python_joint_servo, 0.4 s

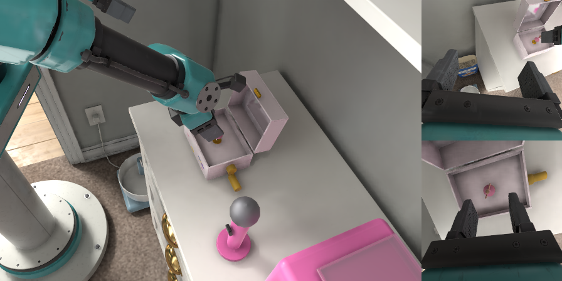R joints -13 43 99 133 -19 29, 649 -15 116, 45 18 -88, 36 -93 0, 50. L joints -20 9 145 44 -41 136, 453 210 243, 87 0 -50, 0 -100 0, 94. Camera 642 -483 694, 2 59 -81, 100 7 7
right.servo_j([-0.228, 0.758, 1.724, 2.325, -0.326, 0.512])
right.gripper.move(0.050)
left.servo_j([-0.347, 0.151, 2.528, 0.773, -0.711, 2.382])
left.gripper.move(0.094)

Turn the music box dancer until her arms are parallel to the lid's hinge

right.servo_j([-0.226, 0.860, 1.661, 2.242, -0.301, 0.596])
right.gripper.move(0.052)
